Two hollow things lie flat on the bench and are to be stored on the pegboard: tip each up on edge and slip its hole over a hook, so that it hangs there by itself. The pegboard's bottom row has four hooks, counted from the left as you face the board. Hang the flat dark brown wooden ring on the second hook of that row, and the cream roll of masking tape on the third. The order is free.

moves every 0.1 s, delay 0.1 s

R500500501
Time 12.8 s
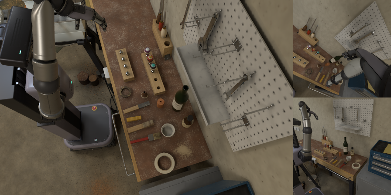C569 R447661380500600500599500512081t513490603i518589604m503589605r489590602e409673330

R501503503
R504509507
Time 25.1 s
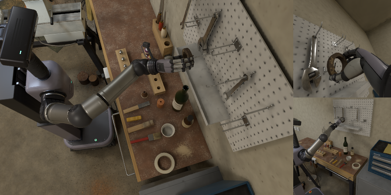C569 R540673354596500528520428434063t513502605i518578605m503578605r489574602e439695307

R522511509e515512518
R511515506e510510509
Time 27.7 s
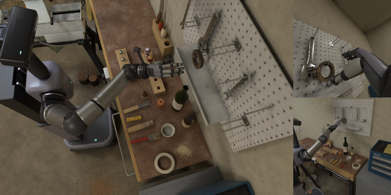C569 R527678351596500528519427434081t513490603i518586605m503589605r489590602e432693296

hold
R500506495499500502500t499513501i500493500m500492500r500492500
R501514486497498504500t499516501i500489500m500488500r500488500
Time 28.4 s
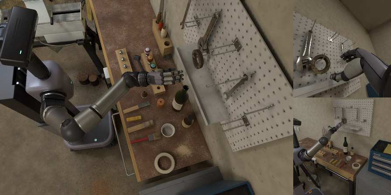C569 R528687341594511532529425440054t513507605i517573606m503574605r489576603e428697285

R505540455486490515500t500501500i500501500m500500499r500496500
R505538456485489514500t500506500i500497500m500499500
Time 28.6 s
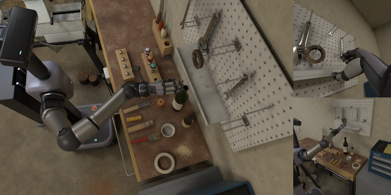C569 R529694334591521536538424448048t513509605i517571605m503570605r489572603e424702277

R505536459485489514500t500501500i500498500m500498500
R505535460485490514500t500506500i500496500
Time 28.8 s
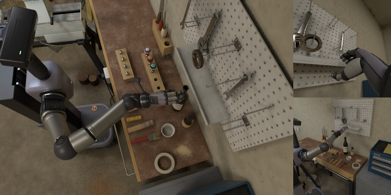C569 R530701326586532539548423457046t513512605i517570606m503571605r489570603e420705272

R505535461485491515500t500498500i500499500
R506535462484491516500
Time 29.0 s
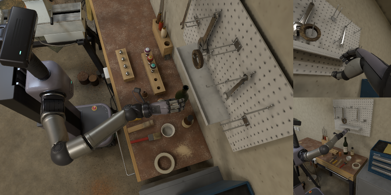C569 R530708319581542541556424467043t513513605i517568606m503569605r489570603e417707269

R506537462484492517500
R506538463484493517500
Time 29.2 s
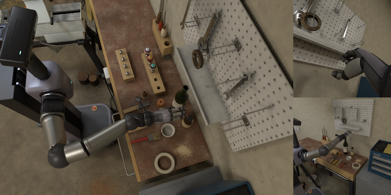C569 R531715313574553541565427477044t513511605i517568606m503569605r489570603e415706269

R505539463484495518500
R505539465484496518500
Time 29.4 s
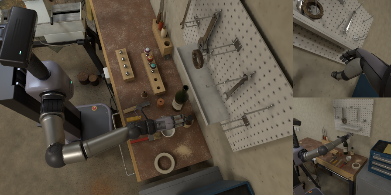C569 R532722306567564538572432486045t513511605i517568606m503569605r489570603e415703270

R504540466485498519500
R504542467486499519500
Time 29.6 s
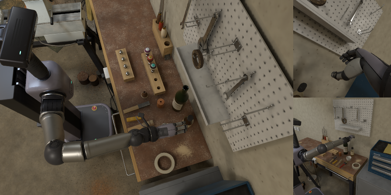C569 R533729300559574533580440494045t513511605i517568606m503569605r489570603e417699274

R504543468486500520500
R504544469487500521500
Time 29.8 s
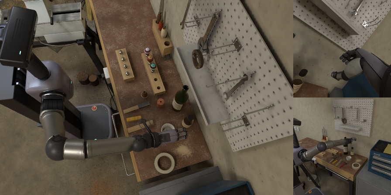C569 R533737294550582527586449499045t513511605i517568606m503569605r489570603e420697278

R504545470487500521500
R504548471488500521500
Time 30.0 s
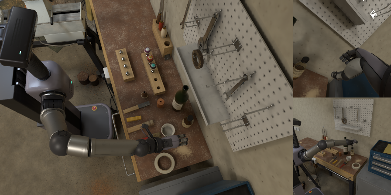C569 R533745288539590521592460503045t513511605i517568606m503569605r489570603e425697282

R505551472488500521500
R506554474489500520500
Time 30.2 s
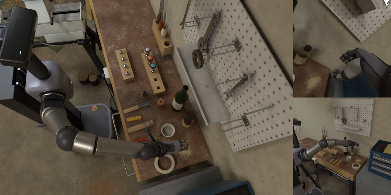C569 R534753282527595515596472505045t513511605i517568606m503569605r489570603e431699286

R506555477490500518500
R504555479491500516500
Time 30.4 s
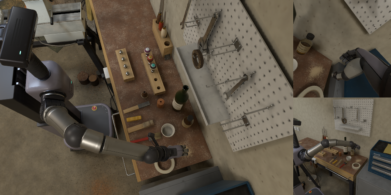C569 R534762278516598509598484507045t513511605i517568606m503569605r489570603e437704289

R502555482493499513500
R501555485494499510500
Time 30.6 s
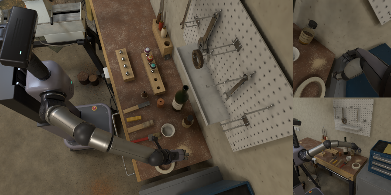C569 R535772274506600504600493508045t513511605i517568606m503569605r489570603e442711290

R500552489
R500547492
